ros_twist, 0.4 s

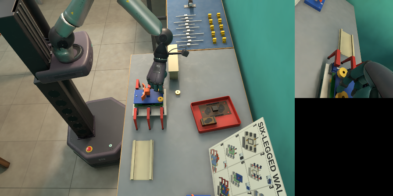R 478 -265 115, 0 0 -100, -49 -87 0, 5, tips 7 32 124, 23 59 125, 6 44 72, -10 41 65, -21 40 58. Base. Camera 426 -919 972, -2 58 -81, 98 -13 -12

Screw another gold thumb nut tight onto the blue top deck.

twist: {linear: {x: 0.002, y: -0.002, z: 0.000}, angular: {x: 0.00, y: -0.01, z: -0.01}}
gripper: {position: 0.000}
thumb: {thumb_x: 0.002, thumb_y: -0.033, thumb_z: 0.006}
index: {index_x: -0.011, index_y: 0.033, index_z: 0.009}
middle: {middle_x: 0.000, middle_y: 0.000, middle_z: 0.000}
ring: {ring_x: 0.000, ring_y: 0.000, ring_z: 0.000}
little: {little_x: 0.000, little_y: 0.000, little_z: 0.000}
cmd_vel: {linear: {x: 0.000, y: 0.000}, angular: {z: 0.000}}
